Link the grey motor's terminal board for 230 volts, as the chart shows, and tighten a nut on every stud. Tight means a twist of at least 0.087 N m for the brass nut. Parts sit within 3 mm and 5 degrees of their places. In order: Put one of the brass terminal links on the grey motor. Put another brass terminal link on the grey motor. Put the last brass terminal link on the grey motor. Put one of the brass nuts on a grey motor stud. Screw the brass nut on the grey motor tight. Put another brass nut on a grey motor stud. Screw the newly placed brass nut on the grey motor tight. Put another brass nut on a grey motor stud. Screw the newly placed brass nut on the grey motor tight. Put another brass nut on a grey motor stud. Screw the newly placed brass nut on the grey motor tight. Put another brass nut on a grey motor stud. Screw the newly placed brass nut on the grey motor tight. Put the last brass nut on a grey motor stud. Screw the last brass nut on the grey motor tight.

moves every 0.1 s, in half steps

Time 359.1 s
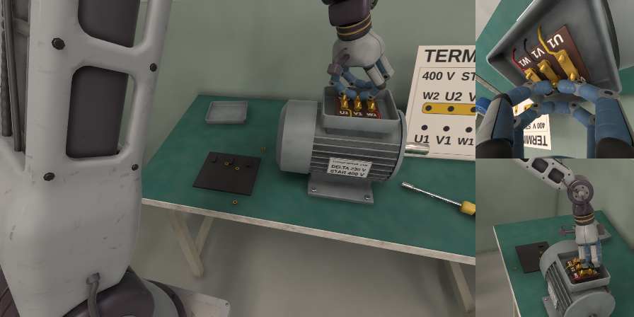C542 R567575382537593507434521572006t518489631i518511631m482507631r482493631e485479313

Rt500504498i500492497m500496497r500504497
Ri500493497
Ri500493497
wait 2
R502502501500502500500
R503502499500510500500
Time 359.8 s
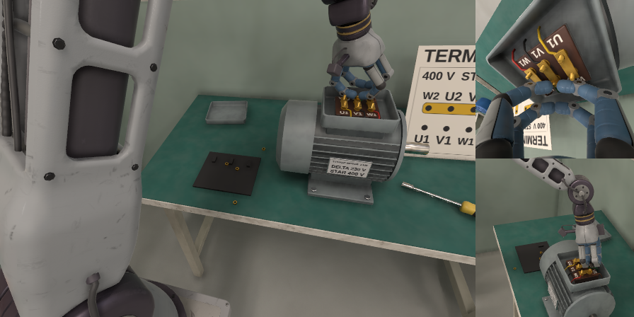C542 R567575382537593506435521573005t518490630i518511631m482506630r482494630e485479313

R503500499500520500500
R504500497500530500500
R504502497500534500500
R505502496500536500500
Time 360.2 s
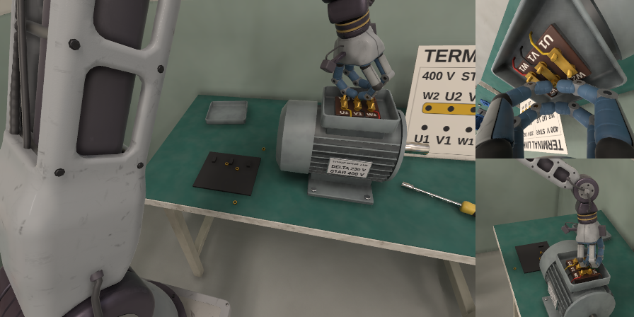C542 R567575381537593498452521585005t518490631i518511631m482506630r482494630e486480316

R505502496500538500500
R503502495500538500500
R503502495501536498500
R503502495501536498500
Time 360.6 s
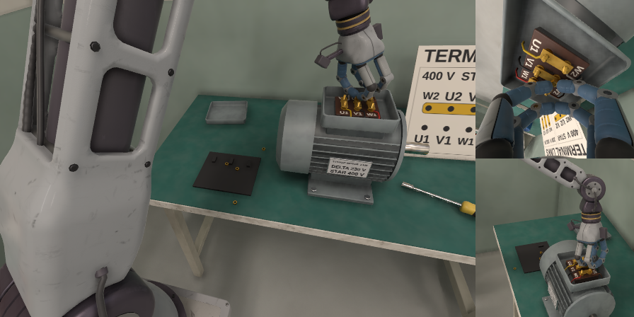C542 R568575380536593488478521595005t518490631i518511631m482506630r482494630e488483319

R502502496500536500500
R500502496500538500500
R500502496500538500500
R500502496500536500500
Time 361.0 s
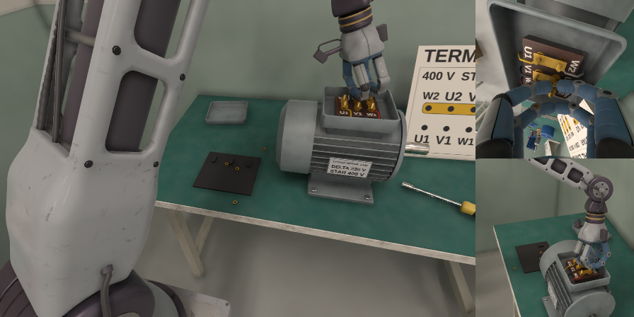C542 R568575378531593479505520598005t518490631i518510631m482506630r482494630e491486322

R500502496500536500500
R498502495500536500500
R498502495500538500500
R498502495500538500500
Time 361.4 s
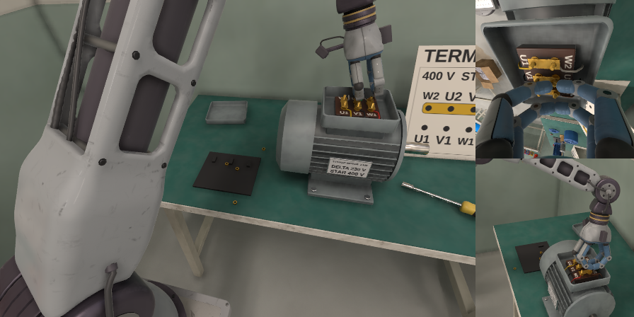C542 R568575377524593471531520593005t518490631i518510631m482506630r482494630e494489325

R498502495500536500500
R498502495500536500500
R498502495500536500500
R497502496500536500500
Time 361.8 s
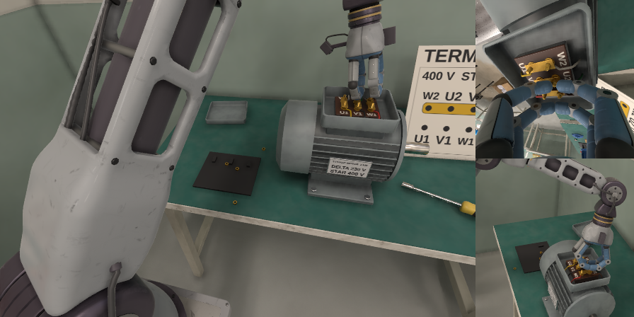C542 R567575376516593466555520581005t518490631i518510631m482506630r482494630e497492328

R497502496500538500500
R497502496500538500500
R497502496500536500500
R496502495500536500500
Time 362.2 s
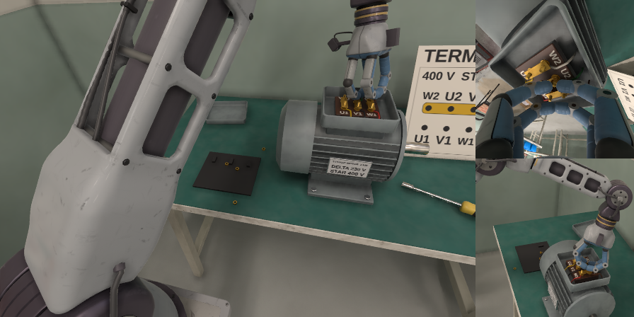C542 R566575375506593463575520563005t518490631i518510631m482506630r482494630e500496329

R496502495500536500500
R496502495500536500500
R495502497500536500500
R495504497500538500500
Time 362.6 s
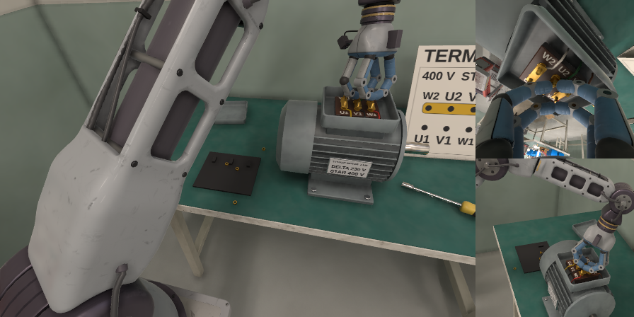C542 R565575374496593463589520540005t518490631i518511631m482506630r482494630e503498330

R495504497500536500500
R495504497500530500500
R496504498500520500500
R498504499500510500500
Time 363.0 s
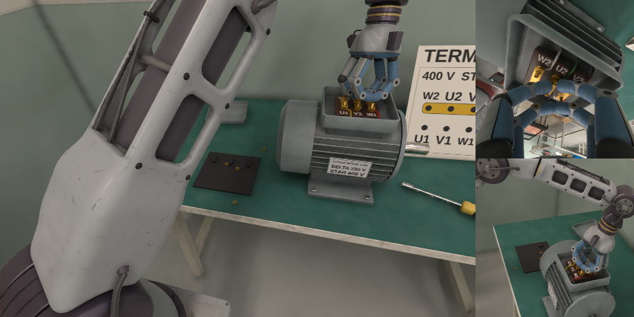C542 R564575374489593465595520522005t518490631i518511631m482506630r482494630e506499330

hold
hold
R500500500500500500500
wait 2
Ri500492496
Rt500503499i500494497m500497498r500503498
Rt500501499i500498499m500499499r500501499
Rt500499500i500501500m500501500r500499500
hold
Rt500498500i500502500m500501500r500499500
Rm500501500r500499500
Rt500497500i500504500m500503500r500497500
Rt500497500m500506500r500494500
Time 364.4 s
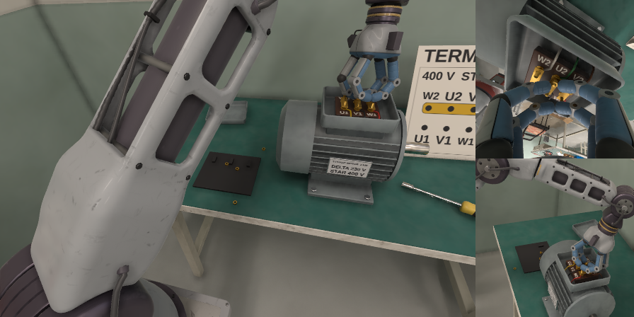C542 R564575374488593465596520521009t518487631i518513631m482508630r482492630e506500329

Ri500502500m500506500
hold
hold
R502496501500494500500
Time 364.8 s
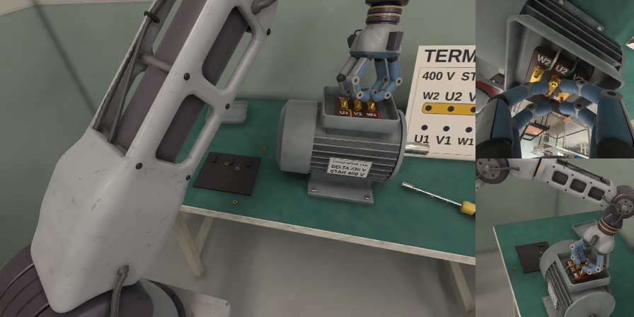C542 R564575374489593465596520521014t518485631i518515631m482514630r482486630e506500329

R501494503500484500500
R503496504500460500500
R506498506500438500500
R507498508498420499500
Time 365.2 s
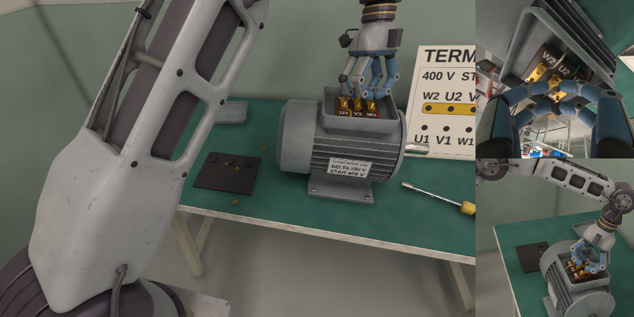C542 R565574374498593464586520547014t518485631i518515631m482514630r482486630e503497330

R509500509498408499500
R507500513500404500500
R504500514500404500500
R501498514501404498500
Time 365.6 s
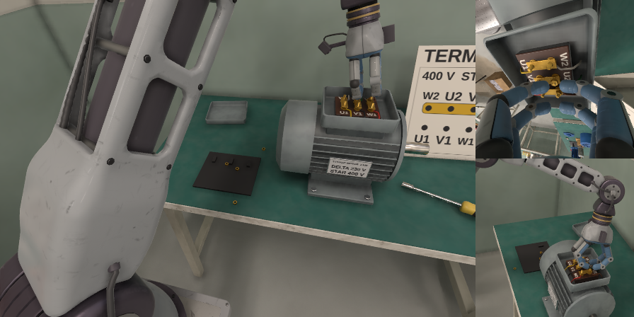C542 R568574377522593470536520591014t518485631i518515631m482514630r482486630e495490326

R500498513500402500500
R498498512500402500500
R495502513500406500500
R493500510500414500500
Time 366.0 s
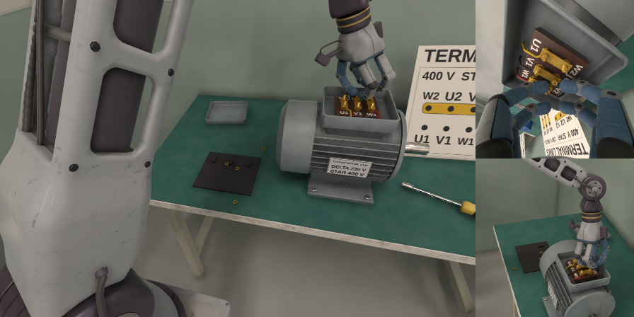C542 R568574381536593492467520592014t518485631i518515631m482514630r482486630e488482318

R494500508500426500500
R495502504501450498500
R497506501500474500500
R500506500500490500500
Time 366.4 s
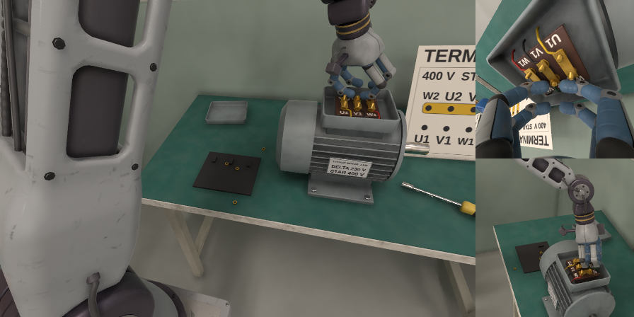C542 R566574382537593507434521573014t518485631i518515631m482514630r482486630e485479313

R500502500
hold
hold
Rt500503500i500498500m500499501r500501501
Rt500506500i500494500m500495501r500505501
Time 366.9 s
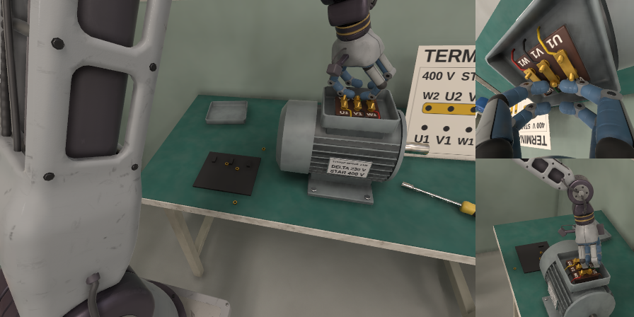C542 R566575382537593507434521572013t518486631i518515631m482514630r482486630e485479313

Rm500495500r500505500
Rt500505500i500494500m500494500r500506500
Rt500499499i500497499m500494499r500506499
Ri500499499m500495500r500505500
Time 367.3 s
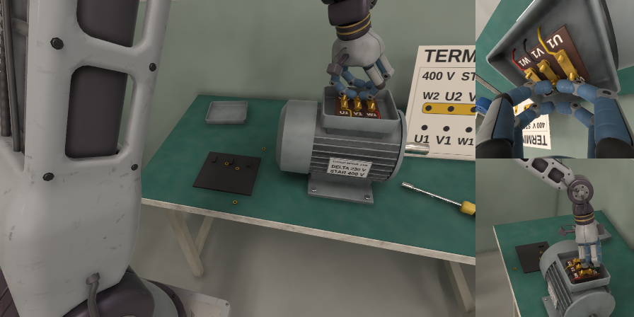C542 R567574382537593507434521572005t518490631i518510632m482508631r482492631e485479313

Rt500501498i500496497m500498498r500502498
Rt500504498i500493496m500496497r500504497
hold
hold
Ri500494497m500497498r500503498
Rt500503499i500495498m500499499r500501499
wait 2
R502502501500504500500
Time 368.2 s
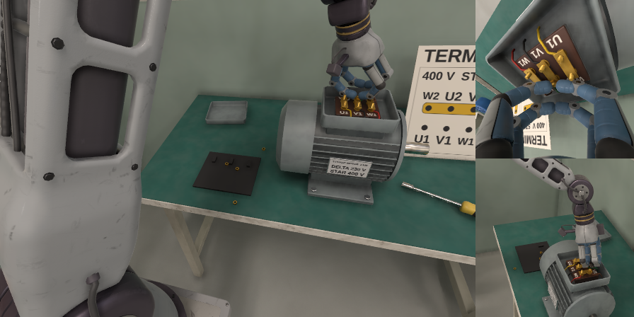C542 R566575382537593507434521572005t518489631i518510631m482507630r482494630e485479313

R503502499500514500500
R504502497500524500500
R505502496500532500500
R503502495500536500500i500494497m500498499r500502499
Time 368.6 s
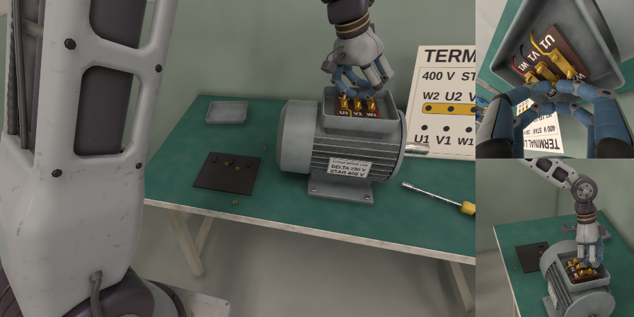C542 R567575381537593500449521583005t518489631i518510631m482507630r482494630e486480315

R503502495500536500500m500497499r500503499
R503502495500536500500t501504498i500493496m500497498r500503498
R503502495500538500500m500496498r500504498
R503502495500538500500
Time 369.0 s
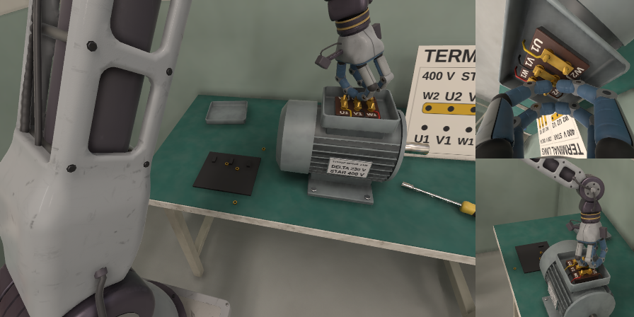C542 R568575380536593490474521594005t519489631i518510631m482507630r482494629e488482318

R503502495500536500500
R501502494500536500500
R501502494501536498500
R501502494500538500500
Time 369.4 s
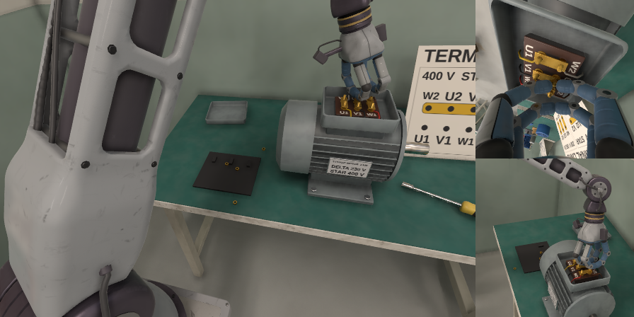C542 R568575379532593481500520598005t519490631i518510631m482506630r482494629e490485322

R499502493500538500500
R498502495500536500500
R500502496500536500500
R500502496500536500500
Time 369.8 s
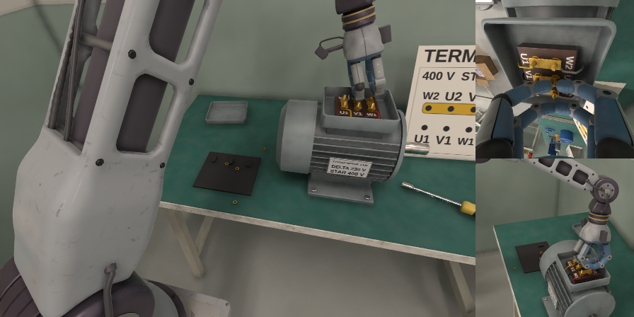C542 R568575377525593473526520594005t519490631i518510631m482506630r482494629e493488325

R498502495500538500500
R498502495500538500500
R497502496500536500500
R496502495500536500500
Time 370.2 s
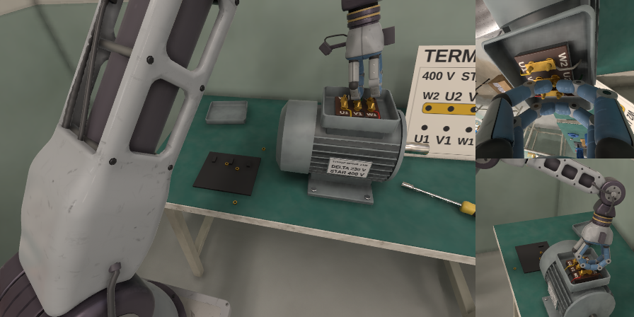C542 R567575376517593467551520584005t519490631i518510631m482506630r482494629e496492327

R496502495500536500500
R497502496500536500500
R497502496500538500500
R497502496500538500500
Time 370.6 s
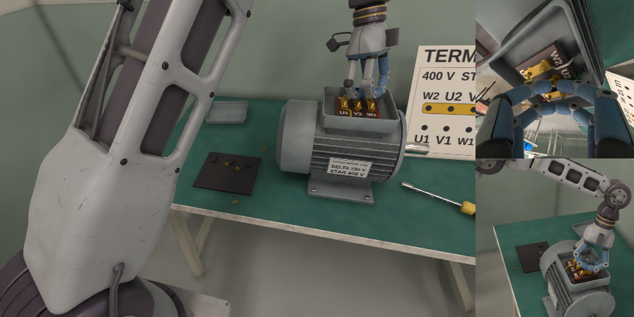C542 R567575375508593464572520566005t519490631i518510631m482506630r482494629e500495329

R497502496500536500500
R496502495500536500500
R496502495500536500500
R496502495500538500500i501493496
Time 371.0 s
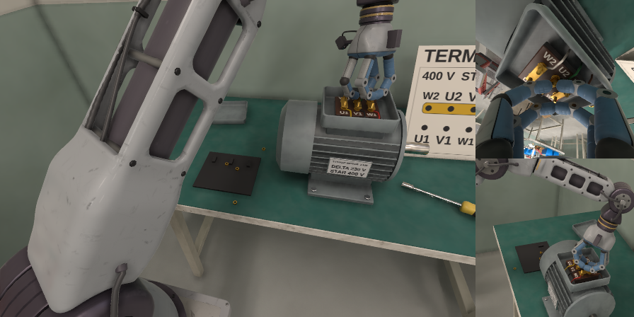C542 R565575374498593463587520545005t519490631i518510631m482506630r482494629e503498330

R495504497500538500500t499504498i501493496
R496504498500534500500i501493496
R496504498500526500500i501493496
R498504499500518500500i502493497
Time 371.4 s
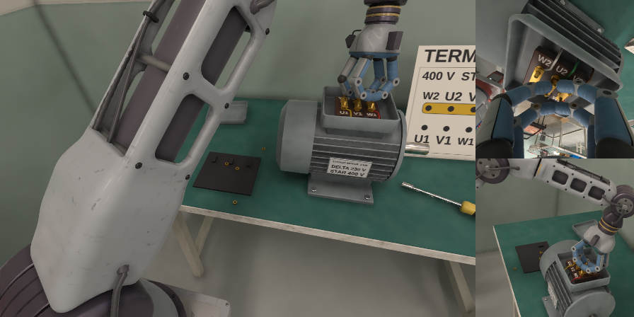C542 R564575374489593465595520524005t518490631i518510631m482506630r482494629e505499330

Ri502493497
Ri502493497
Ri502493497
Ri502493497
R500500500500500500500i501493497
Ri501493497
Ri501493496
Ri501493496
Rt500502499i501496498m500498499r500502499
Rt500501500i500499500m500499500r500501500
Rt500499500i500501500m500501500r500499500
hold
Rt500498500i500502500m500501500r500499500
Rt500498500i500502500m500501500r500499500
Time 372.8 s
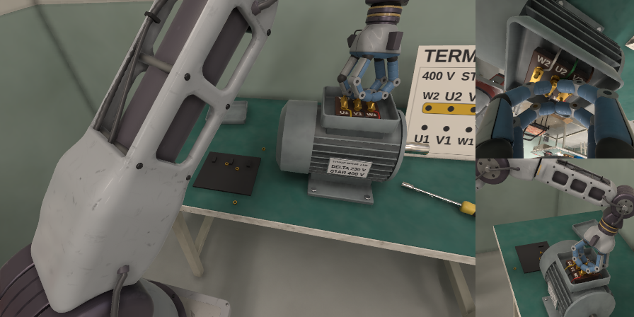C542 R564575374489593466596520522008t518488631i518511631m482508630r482493630e506500330

Rt500496500i500505500m500504500r500496500
Rt500497500i500504500m500504500r500496500
hold
hold
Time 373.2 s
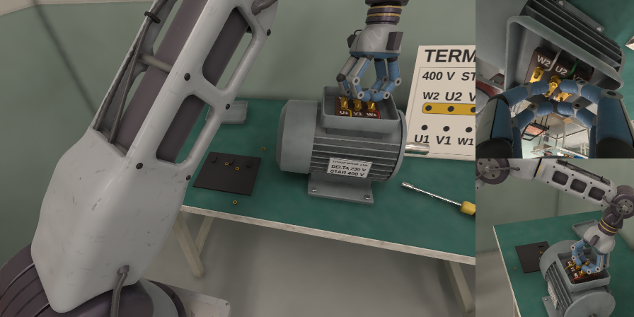C542 R564575374489593466596520522015t518485631i518515631m482512630r482489630e506500330

R500500500500498500500
R500496500500492500500
R502494501500478500500
R504496502500454500500m500502500r500498500
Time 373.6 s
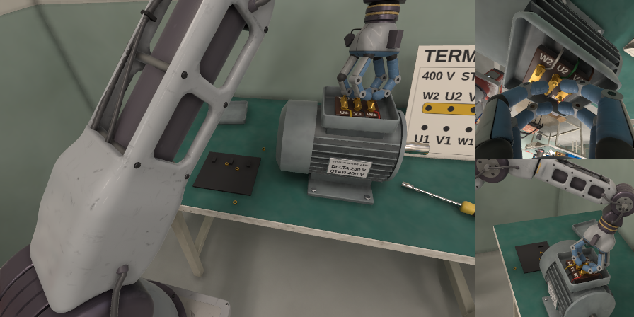C542 R565574374493593464592520533015t518485631i518516631m482512630r482489630e505499330

R506498506498432499500i500499499
R507498508498416499500t500501499r500498500
R508500511500406500500
R507500513500404500500r500499501
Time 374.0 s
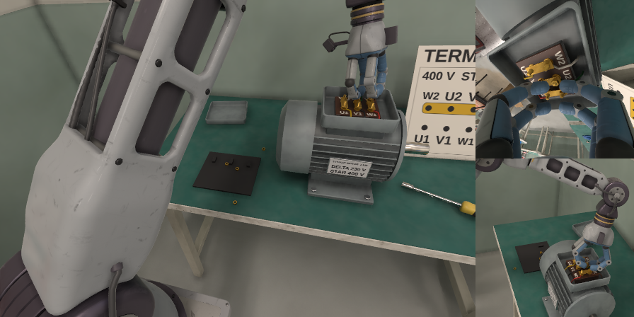C542 R567574376516593467554520581014t518485630i518515631m482514630r482487630e498493328

R504500514501404498500
R501500514501402498500
R498498512498402499500
R495502513498404499500
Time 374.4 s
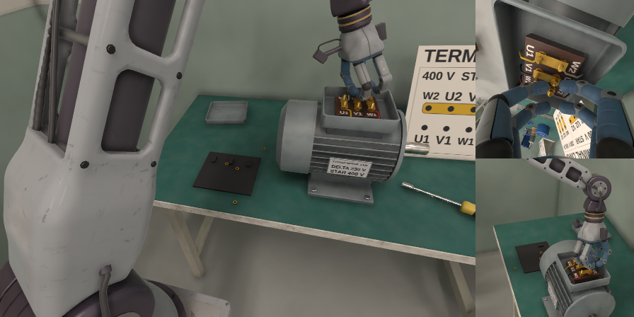C542 R568574379534593485487521597013t518485630i518515631m482514630r482486631e490485322

R494500511500408500500
R494500508500416500500
R494500506500434500500
R495504504500458500500
